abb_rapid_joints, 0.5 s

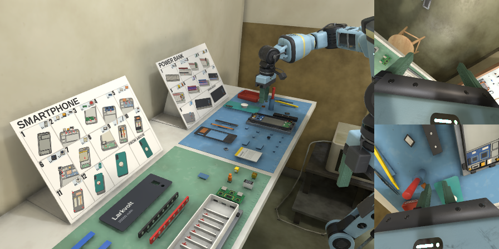R joints 77 80 -70 107 -99 79 -124, 405 -465 880, 0 0 -100, 48 88 0, 28. L joints 124 93 -90 138 -81 99 -119, 290 389 1041, 0 0 -100, -25 97 0, 110. Torso joints 455. Base. Camera 530 855 1418, 15 -87 -46, -98 -17 0
T_ROB_R: MoveAbsJ [77.0,80.1,-70.3,106.9,-99.2,78.7,-124.3], vmax, fine, tool0;
T_ROB_R: g_MoveTo 28.0;
T_ROB_L: MoveAbsJ [123.8,93.1,-90.1,138.3,-80.5,99.4,-119.3], vmax, fine, tool0;
T_ROB_L: g_MoveTo 110.0;
Set_torso [454.8];
Set_base [0.0,0.0,0.0];

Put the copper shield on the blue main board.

T_ROB_R: MoveAbsJ [76.1,82.4,-69.9,104.3,-97.6,77.4,-148.1], vmax, fine, tool0;
Set_base [0.0,-0.1,0.0];
